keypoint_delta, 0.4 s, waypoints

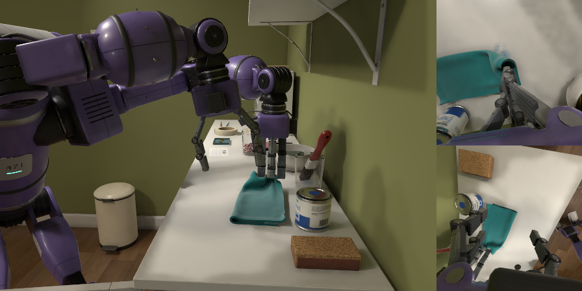R 25 202 651, 20 98 -1, -98 20 7, 100. L 142 297 836, 0 100 0, 16 0 99, 0. Camera 348, 0 25 97, 100 1 0

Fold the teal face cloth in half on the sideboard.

R500500500 L492513507499500499499500499
